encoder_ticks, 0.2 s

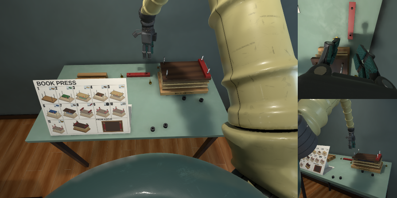R joints 129 3 6 82 -10 -48 -55, 874 -207 198, -1 -1 -100, 89 -46 0, 52. Torso joints 680. Head -14 52. Camera 124 -19 722, 60 -15 -78, -25 -97 0
3513,2084,2114,2976,1940,1500,1419,52,680,1884,2636

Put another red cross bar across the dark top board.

3474,2074,2144,2940,1921,1501,1373,52,680,1885,2636
